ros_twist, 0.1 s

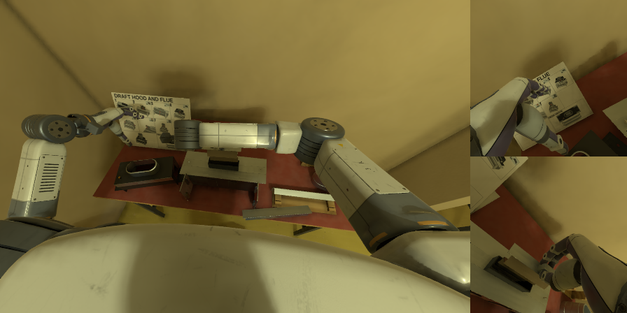R 470 117 286, 4 -28 -96, 100 -1 4, 6, tips 16 36 124, 25 57 126, 6 58 125, -10 43 56, -22 42 50. L 470 435 331, 24 -19 -95, -97 3 -25, 96, tips 15 12 123, 21 -106 124, 4 -106 125, -13 -107 122, -28 -104 102. Base. Camera 119 9 776, 53 7 -85, 13 -99 0

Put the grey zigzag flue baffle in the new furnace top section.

right_twist: {linear: {x: -0.002, y: 0.018, z: -0.021}, angular: {x: 0.00, y: 0.00, z: 0.00}}
right_gripper: {position: 0.000}
right_thumb: {thumb_x: 0.000, thumb_y: 0.000, thumb_z: 0.000}
right_index: {index_x: -0.006, index_y: -0.015, index_z: -0.011}
right_middle: {middle_x: 0.000, middle_y: 0.000, middle_z: 0.000}
right_ring: {ring_x: 0.000, ring_y: 0.000, ring_z: 0.000}
right_little: {little_x: 0.000, little_y: 0.000, little_z: 0.000}
left_twist: {linear: {x: 0.000, y: 0.000, z: 0.000}, angular: {x: 0.00, y: 0.00, z: 0.00}}
left_gripper: {position: 0.096}
left_thumb: {thumb_x: 0.000, thumb_y: 0.000, thumb_z: 0.000}
left_index: {index_x: 0.000, index_y: 0.000, index_z: 0.000}
left_middle: {middle_x: 0.000, middle_y: 0.000, middle_z: 0.000}
left_ring: {ring_x: 0.000, ring_y: 0.000, ring_z: 0.000}
left_little: {little_x: 0.000, little_y: 0.000, little_z: 0.000}
cmd_vel: {linear: {x: 0.000, y: 0.000}, angular: {z: 0.00}}
